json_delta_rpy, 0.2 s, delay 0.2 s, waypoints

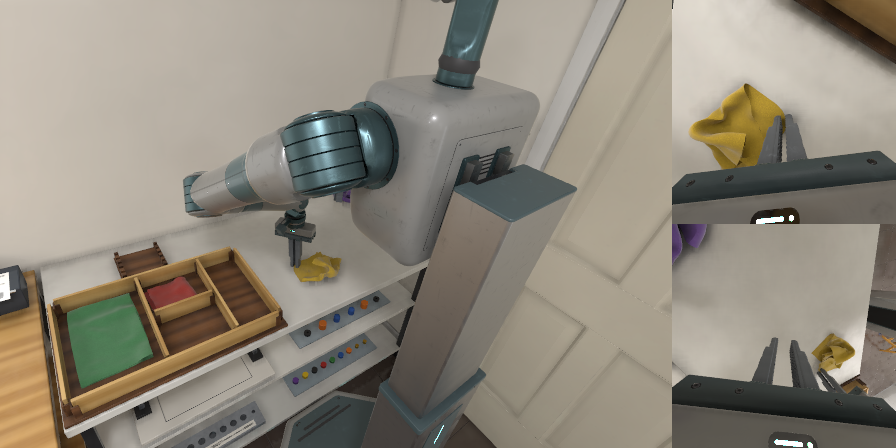R 631 -297 121, -29 24 -93, -85 38 36, 22. L 494 -21 3, -6 -4 -100, 81 58 -7, 7. Base. Camera -319 550 855, 62 -56 -56, -60 -79 12

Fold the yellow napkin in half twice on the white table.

{"right": {"position": {"x": -0.1, "y": -0.3, "z": 0.3}}, "left": {"position": {"x": -5.1, "y": -3.0, "z": -1.9}, "rotation": {"roll": -0.9, "pitch": 1.3, "yaw": 0.0}, "grip": 0.04}, "base": {"forward": -0.1, "left": -0.2, "turn_left": 0.0}}
